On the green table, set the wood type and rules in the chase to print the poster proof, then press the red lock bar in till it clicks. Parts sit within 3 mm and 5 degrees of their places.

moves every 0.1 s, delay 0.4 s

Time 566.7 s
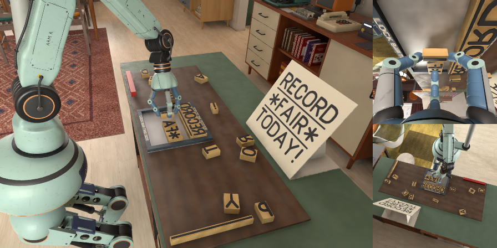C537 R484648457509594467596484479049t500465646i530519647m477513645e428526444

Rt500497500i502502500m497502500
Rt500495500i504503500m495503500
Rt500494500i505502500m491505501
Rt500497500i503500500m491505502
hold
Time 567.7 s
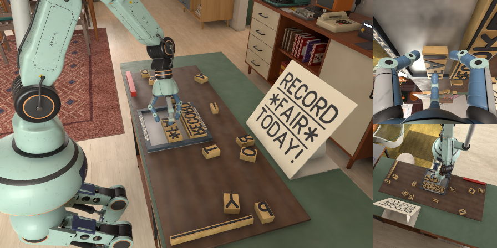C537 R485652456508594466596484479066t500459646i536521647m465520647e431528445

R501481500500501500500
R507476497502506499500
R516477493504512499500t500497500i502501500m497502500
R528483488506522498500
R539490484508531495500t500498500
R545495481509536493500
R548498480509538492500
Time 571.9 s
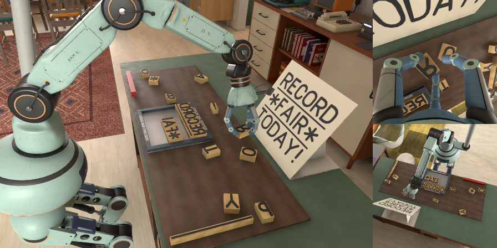C537 R548643431521594472460482410047t500466647i521512645m470520647e455543437

R464500519501458501500
R465500519500458501500
R465500519500457501500
R466500519500458501500
R466500520501457501500
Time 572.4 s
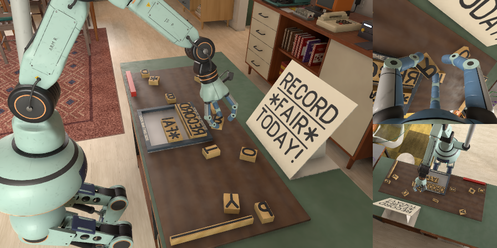C537 R528641442534594495535482408047t500466647i521512645m470519647e436529435

R466500520501457501500m506490497
R467501520501457501500
R467501521500457501500
R467503521500457501500
R466505521501457501500
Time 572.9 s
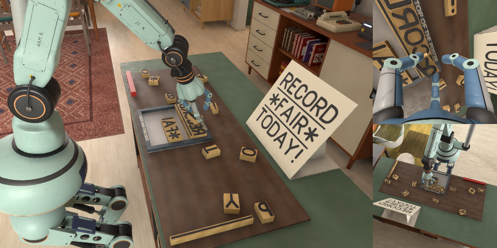C537 R511641452529594518587482455047t500466647i521512645m470519647e427524433

R468506520501459502500
R471507518500462501500
R478508514500471501500
R486508509500482501500
R494505505501491501500
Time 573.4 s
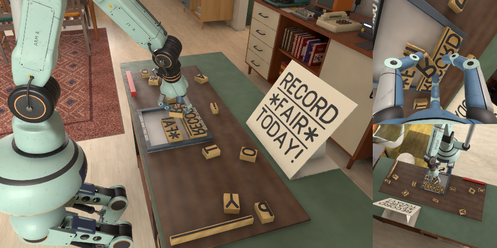C537 R490642464504594534591482538047t500466647i521512645m470519647e425523434

hold
hold
R500500500500500500500
hold
R499505502498501501500
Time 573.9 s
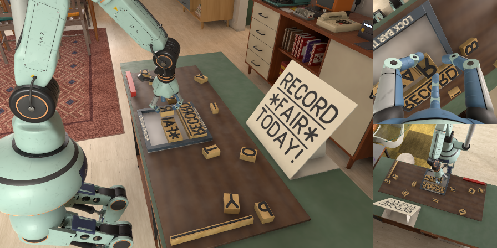C537 R481646470490594533570483569047t500466647i521512645m470519647e427525435

R498511504497502501500
R499516501498501501500
R501517497t500505499m505493499
R501510497t500502500m502497500
R501503499t500499500i501501500m499501500
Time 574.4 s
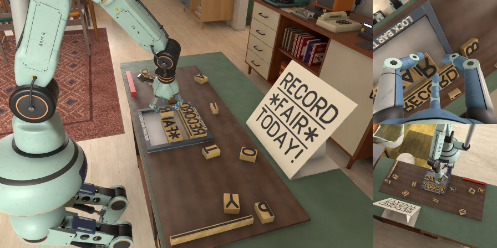C537 R480648471490594531571485569047t500466647i521512645m470519647e429525436

R500500500t500497500i503502500m497501500
Rt500495499i505503500m495502499
Rt500493499i511506501m493503499
Rt500496500i511506502m496501500
Rm499500500
